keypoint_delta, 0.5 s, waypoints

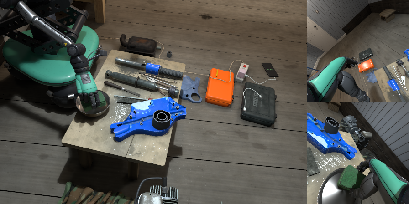R -192 847 764, 0 100 -1, 43 -1 -90, 48, tips 15 11 125, 24 74 126, 7 75 126, -10 40 65, -22 39 58. L 90 503 1140, 0 100 0, -100 0 8, 96, tips 15 12 123, 21 -106 124, 4 -106 125, -13 -107 122, -28 -104 102. Camera 929, 6 74 67, 100 -8 0

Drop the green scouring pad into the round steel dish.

R494500529507499488494500516t500505500i500497499m500497500r500500500l500500499 L500500500
